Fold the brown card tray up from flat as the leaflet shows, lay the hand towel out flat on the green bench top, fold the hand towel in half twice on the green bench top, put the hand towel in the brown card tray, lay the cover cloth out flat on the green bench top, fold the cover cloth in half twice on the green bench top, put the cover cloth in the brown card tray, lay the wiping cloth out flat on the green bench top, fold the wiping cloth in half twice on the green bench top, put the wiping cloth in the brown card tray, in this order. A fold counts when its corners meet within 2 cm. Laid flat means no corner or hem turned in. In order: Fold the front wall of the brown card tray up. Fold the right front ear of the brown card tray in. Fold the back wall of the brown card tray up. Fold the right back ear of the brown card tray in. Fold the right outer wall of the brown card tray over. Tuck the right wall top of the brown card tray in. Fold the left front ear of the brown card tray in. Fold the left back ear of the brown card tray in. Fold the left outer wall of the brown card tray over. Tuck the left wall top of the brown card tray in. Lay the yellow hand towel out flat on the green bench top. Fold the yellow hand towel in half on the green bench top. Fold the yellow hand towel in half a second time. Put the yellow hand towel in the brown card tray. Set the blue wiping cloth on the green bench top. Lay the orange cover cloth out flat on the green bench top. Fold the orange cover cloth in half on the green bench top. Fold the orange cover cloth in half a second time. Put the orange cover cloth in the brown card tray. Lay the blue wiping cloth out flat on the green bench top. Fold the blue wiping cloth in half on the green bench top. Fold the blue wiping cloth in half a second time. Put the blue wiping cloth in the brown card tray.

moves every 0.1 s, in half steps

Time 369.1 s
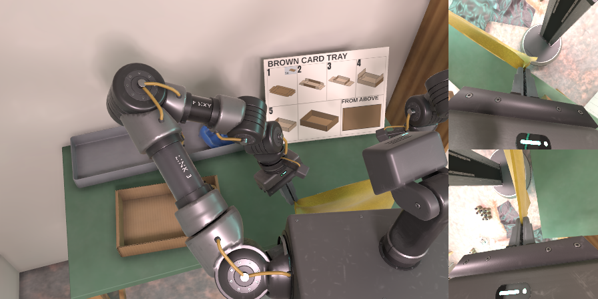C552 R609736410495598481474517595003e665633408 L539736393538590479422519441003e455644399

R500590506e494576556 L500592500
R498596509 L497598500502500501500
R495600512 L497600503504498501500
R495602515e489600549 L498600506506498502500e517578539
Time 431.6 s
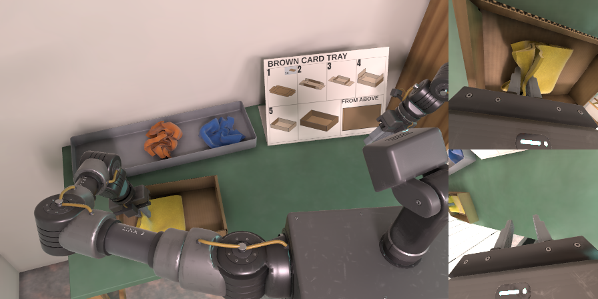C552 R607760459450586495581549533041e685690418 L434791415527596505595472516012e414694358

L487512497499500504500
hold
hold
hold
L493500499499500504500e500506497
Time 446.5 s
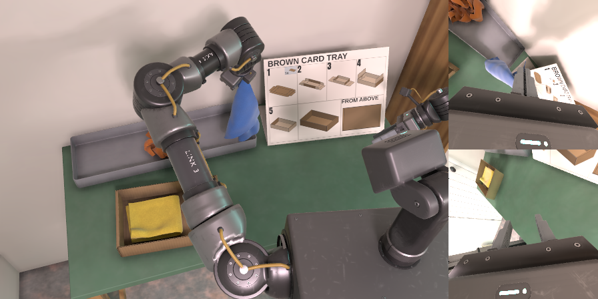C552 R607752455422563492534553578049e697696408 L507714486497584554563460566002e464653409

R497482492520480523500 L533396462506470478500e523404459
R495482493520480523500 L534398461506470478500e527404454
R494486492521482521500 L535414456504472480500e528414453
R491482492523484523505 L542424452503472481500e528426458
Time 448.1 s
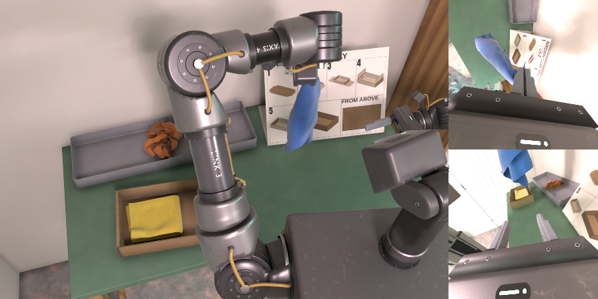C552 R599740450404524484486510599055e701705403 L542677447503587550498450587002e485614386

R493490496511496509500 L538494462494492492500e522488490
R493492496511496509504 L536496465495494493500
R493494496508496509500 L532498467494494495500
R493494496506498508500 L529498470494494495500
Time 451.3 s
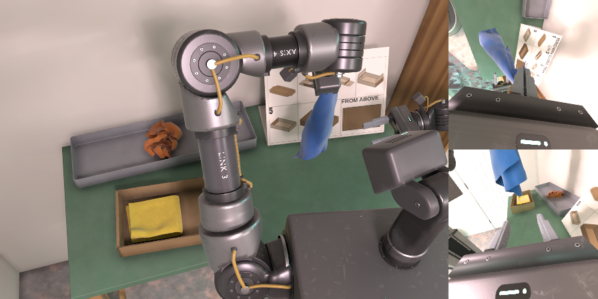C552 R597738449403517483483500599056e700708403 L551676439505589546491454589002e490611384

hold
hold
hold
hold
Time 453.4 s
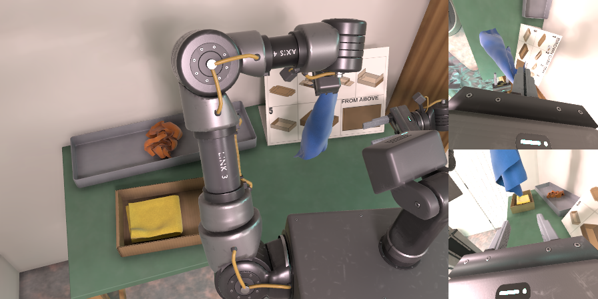C552 R597738449403517483483500599056e700708403 L551676439505589546491454589002e490611384

hold
hold
R492500501500496500500
R479502503500492500503
R469506505499488502500
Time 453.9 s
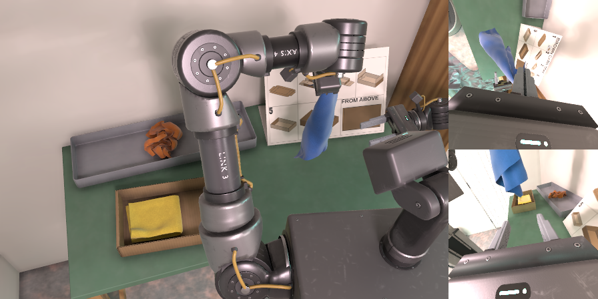C552 R596738449403517481480500598056e698708405 L551676438505589546491454588002e490611384

R464508505499484502500
R459506507499482502497 L499500502
R451502508499480502493
R444506504497476503500
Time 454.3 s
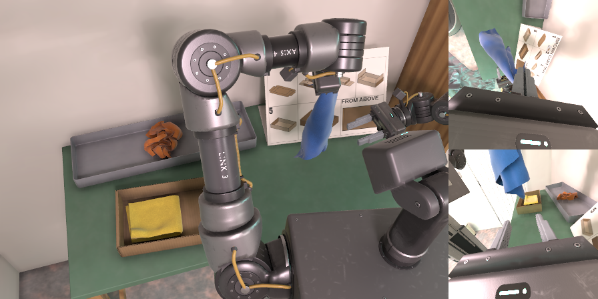C552 R586739451407515467466501594052e688708414 L551676439505589546491454589002e490611384

R439506503499474504500
R436508497499474507500
R433506492498474509496
R434506488496474507500
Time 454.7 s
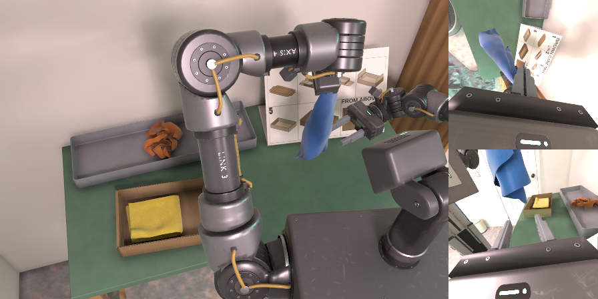C552 R573741450414510450449500586048e671708423 L551676439505589546490454589002e490611384

R437504485498474506500
R442504484499476502500
R447504485499478502497
R454504486500482500500
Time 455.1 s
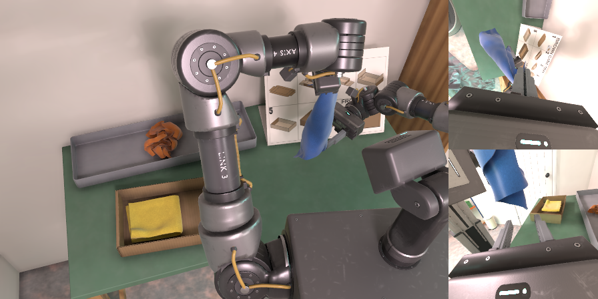C552 R563741447423508437437500578045e652707429 L551676439505589546491454589002e490611384

R462504488500486500500
R468500491500488500500
R475500492499490502500
R485500495499494502500
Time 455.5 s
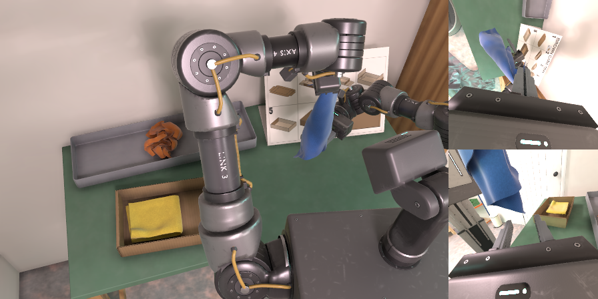C552 R556742445429507430430500572045e641706431 L551676439505589546491454589002e490611384

hold
R500500500
hold
hold
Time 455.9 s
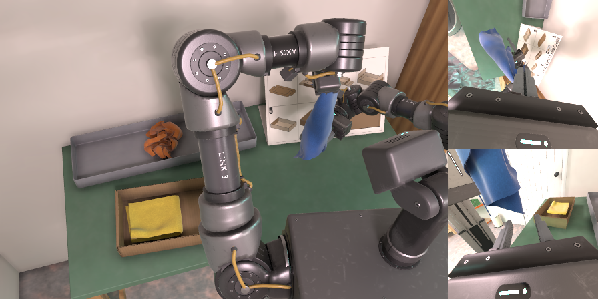C552 R556742445429507430430500571045e640707431 L551676439505589546491454589002e490611384

hold
R497500497500500500503
R485500484
R470498471500500500497
R463498463
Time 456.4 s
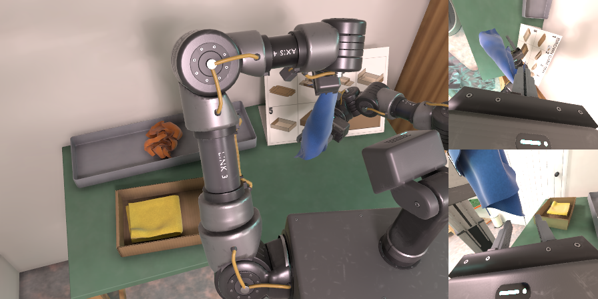C552 R553742443429507430429500571048e640707431 L551676439505589546491455589002e490611384

R463498463500500500492
R464500466
R465500470
R476500479
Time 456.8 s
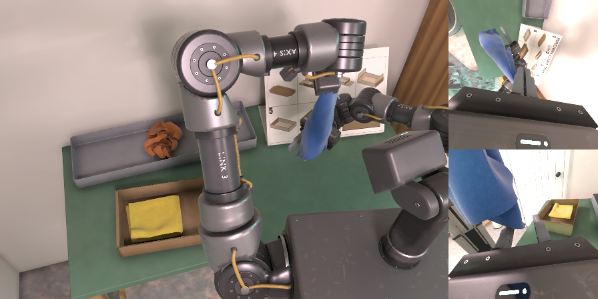C552 R545742435429507430429500571040e640709430 L551676439505589546491454589002e490611384

hold
hold
hold
R500500500500500500485
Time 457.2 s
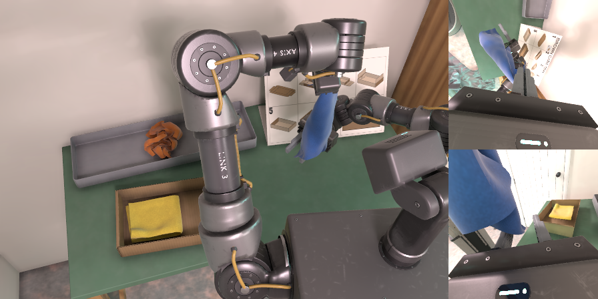C552 R544742434429507430429500571040e640710430 L551676439505589546491454589002e490611384

R500500500
hold
hold
R500500500501500498485
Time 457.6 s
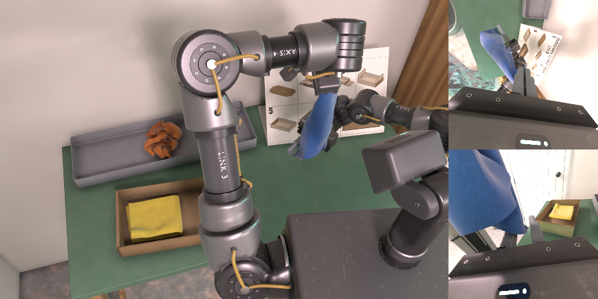C552 R544742434429507430429500571018e640710430 L551676439505589546491454589002e490611384

hold
R500500500500500500500
hold
R500498500500500500495
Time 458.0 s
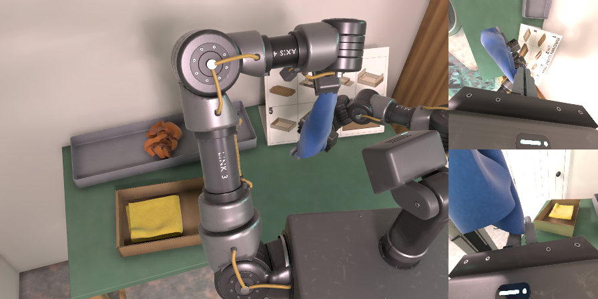C552 R544742434429507430429500571003e640709430 L551676439505589546491454589002e490611384

R501498498500500500495
hold
hold
hold
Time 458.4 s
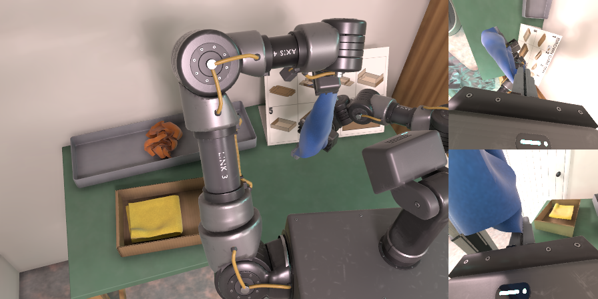C552 R544742434429507430429500571002e640709430 L551676439505589546491454589002e490611384

hold
hold
hold
hold
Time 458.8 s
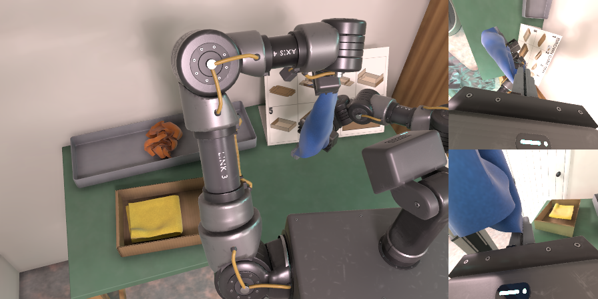C552 R544742434429507430429500571002e640709430 L551676439505589546491454589002e490611384

hold
hold
hold
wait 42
R510496504503502497500 L494500498500502500500
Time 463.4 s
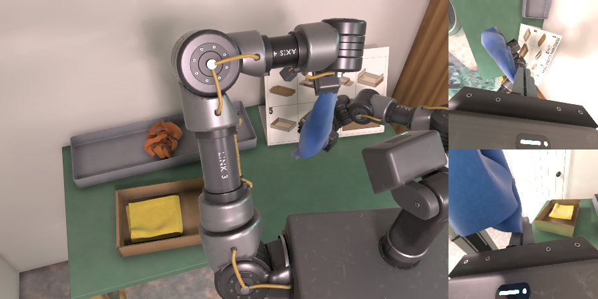C552 R544742434429507430429500571002e640709430 L551676439505589546491454589002e490611384

R523490507505504494500 L488500495500506500500
R532486509507506492500 L484498494501510498500
R533486508505506491500 L484498494501512498500
R535484509505508491500 L483500496502512501500
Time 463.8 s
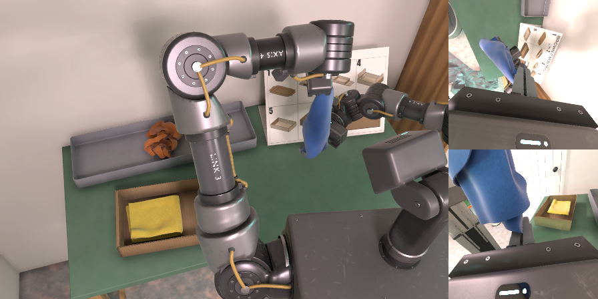C552 R550739436427514433432501574002e647705430 L548676438508588546497454589002e485612384

R535482512508508491500 L483500496502512501500
R538480512509508489500 L483500496502512501500
R538478512509508489500 L481500494502514501500
R538474512511510488500 L478500494502516501500
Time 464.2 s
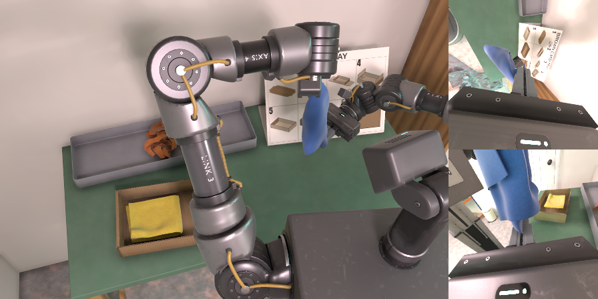C552 R558735438424523439437501578002e656699430 L544676437512588547506453588002e479613383

R535472512511510488500 L477498493502518501500
R533470510510512485500 L476498495502520501500
R533468510512512484500e542462489 L477498493503522503500
R529462509514514483500 L477500493504524501500e456510486
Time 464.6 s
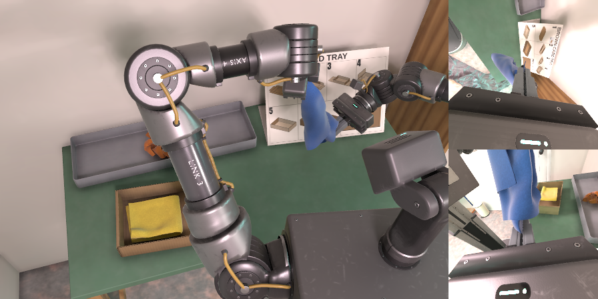C552 R564730440423534446443501582002e666690427 L540676436516587546517452586002e471615381

R525458508516514485500 L478500492504526501500
R523450507519516482500 L475504492506528502500
R523448507518516479500 L474510493506530502500
R523440507521518476500 L471514493509532502500
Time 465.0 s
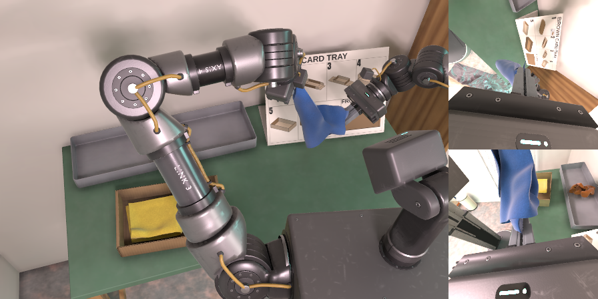C552 R569719442423552462454497589002e673679424 L535677434525586545536448578002e461619379

R523438504522518474500 L471516493509532502500
R522434506525520474500 L471520493509534502500
R520434504525520474500 L474522493510536501500
R516434506524518476500 L478526494511536502500
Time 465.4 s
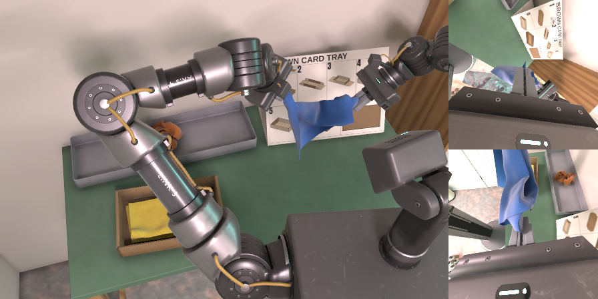C552 R573708443429568480464489593002e676662419 L530681433534583544551445565002e450626377

R512436505524518476500 L483528496513536503500
R507444504523516477500 L487528497513534503500e460536491
R506450502521516479500 L493530496514534502500
R502456501520514480500 L495530496514534502500
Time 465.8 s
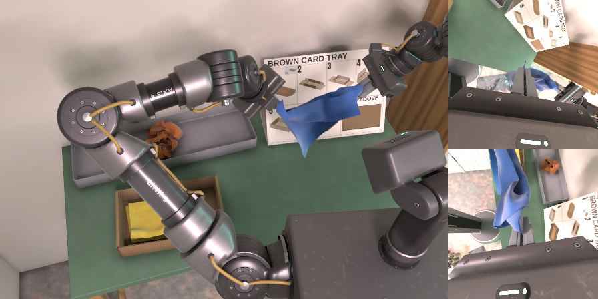C552 R575695444441581502473479594002e674647414 L527688432544580542568440543002e441634376

R500458500519512482500 L498528499516534500500
R500462500517510483500 L498530499516532500500
R500466500516510485500 L498530499516530500500
R500470500516510485500 L500530500514528502500
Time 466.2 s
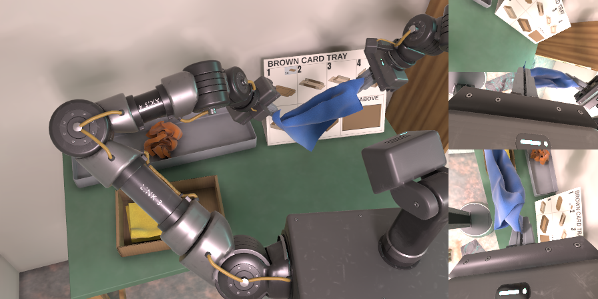C552 R575687444451586516477470593002e668636409 L527694432552575540575437520002e435643377

R498470499515510486500 L503530500514526502500
R498474499513510488500 L503530500516524500500
R500476500512508489500 L501530498516524500500
R498480499511506491500 L501528498513522501500e486526498
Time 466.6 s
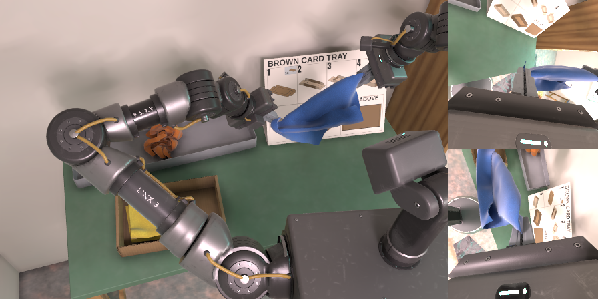C552 R575682444460588526480463591002e663628406 L527700432558572538577437500002e431650377

R498482499509506489500 L503526500513518501500
R498490499 L503516500507512501500
hold
hold
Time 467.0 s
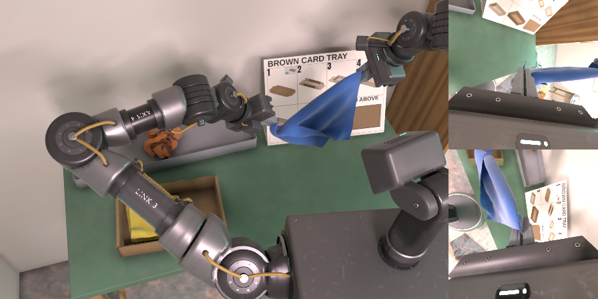C552 R574680444464588530481461590002e659625404 L527702432561570536577437492002e430653377

hold
hold
hold
hold
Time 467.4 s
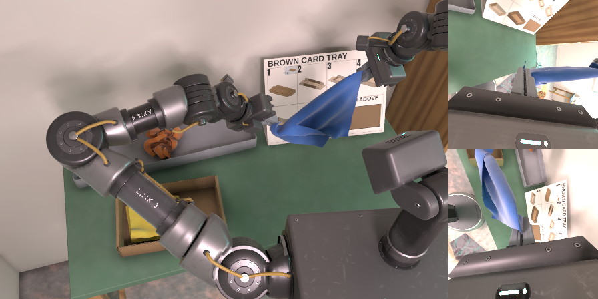C552 R575680444464588530481461590002e659625404 L527702432561571536577437492002e430653377

R497494500504502498500 L500508500506506500500
R497488500507504495500e483478486 L502516501510512501500
R496486499507504492500 L502522501511514499500
R494486498507504492500 L500520500511514499500
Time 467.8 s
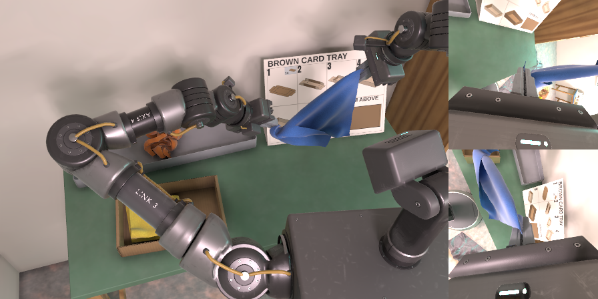C552 R574678444467588534481459589002e656622402 L528706432564568536576438483002e429656378

R496490499505502494500 L499520502508512499500
R497490500505502494500 L502516501508512499500
R498492499502502494500 L504516501507512501500
R498494499504502495500 L503516500510512501523
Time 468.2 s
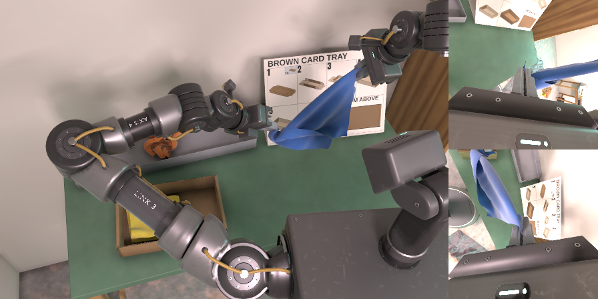C552 R573677444472589537481457588002e653619400 L528709433566566534575439473002e427660378

R497496497503502497500 L498514499511512499500
L494510498514512499537
L493508499515516498500
L491508498515516498500
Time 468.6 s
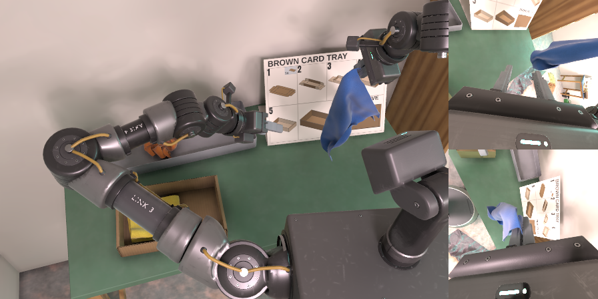C552 R573676443473588538481456588002e651618399 L527711433571562534571442460045e425664377

L491512498515514498500
L491512495513512498500
L491514495514510496500
L491516495515510498503
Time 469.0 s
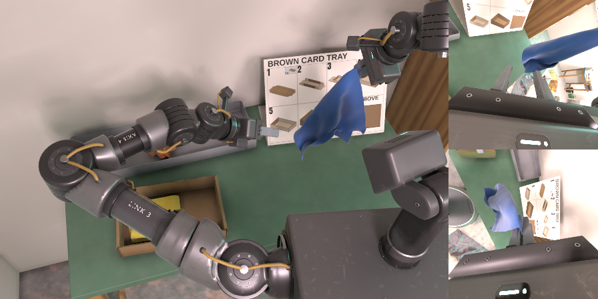C552 R573676444473588538481456588002e651618399 L525713432574558534566445450045e422670373

L490522494517512496500
L490524494521514494504
L488528495527516494500
L491532495529518494505
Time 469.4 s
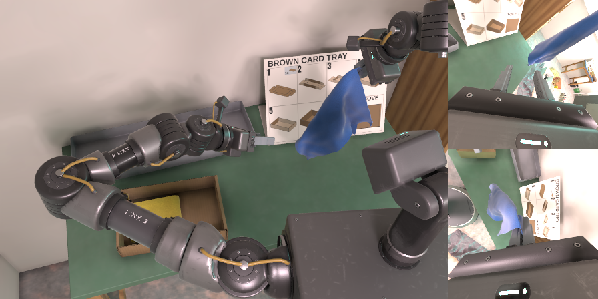C552 R573676444473588538481456588002e651618399 L523719431580550535558453434045e418677369

L493534496532518494500
L495536496533518492500e492536482
L498534496535516493500
L503534497536516495500
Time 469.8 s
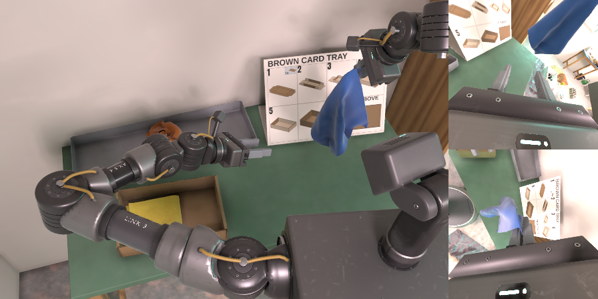C552 R573676444473588538481456588002e651619399 L522726430586537535547468418050e416685365

L507532498535514493500
L510532498533512492500
L513528498529510494500
L514526499528508495500
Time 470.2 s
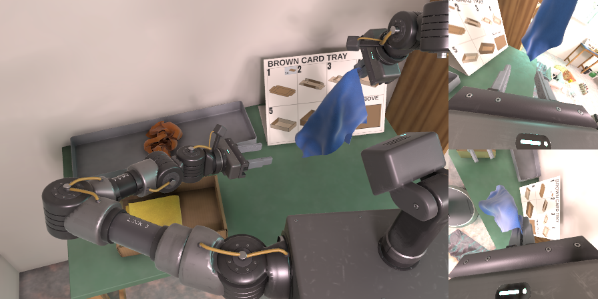C552 R573676444473588538481456588002e651619399 L524732430590526535539486409050e416692366

L514520499524506497500
L513518501520506496500
L513512501517504496500
L511512502514504496500
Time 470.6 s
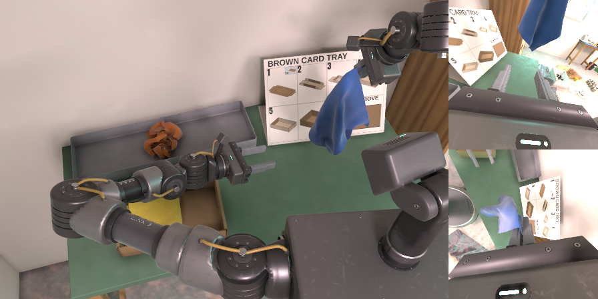C552 R573676444473588538481456588002e651619399 L527736430592519534535498407050e418696368

hold
L503502500503500500500
hold
hold
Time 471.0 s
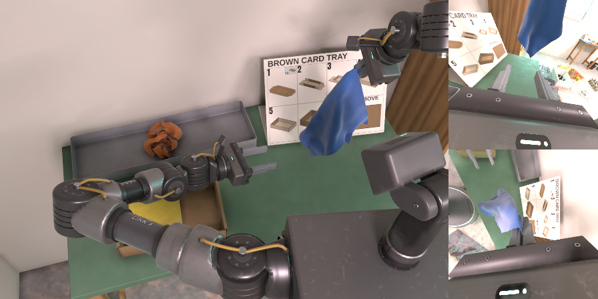C552 R573676444473588538481456588002e651619399 L527736430592518534535500406050e418698369

hold
hold
hold
hold
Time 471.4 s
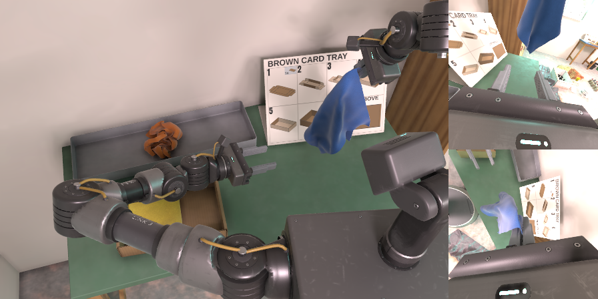C552 R573676444473588538481456588002e651619399 L527736430592518534535500406050e418698369

hold
hold
hold
hold
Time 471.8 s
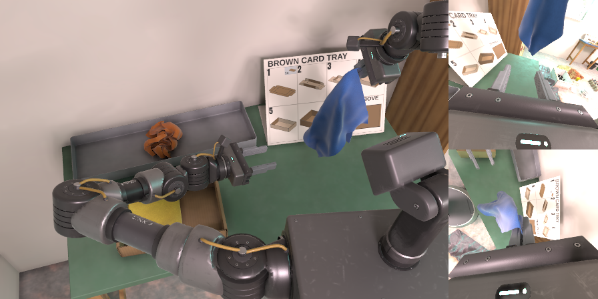C552 R573676444473588538481456588002e651619399 L527736430592518534535500406050e418698369

hold
hold
hold
hold
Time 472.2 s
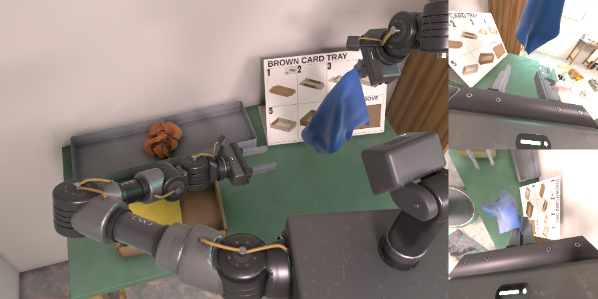C552 R573676444473588538481456588002e651619399 L527736430592518534535500406050e418698369

hold
hold
hold
hold
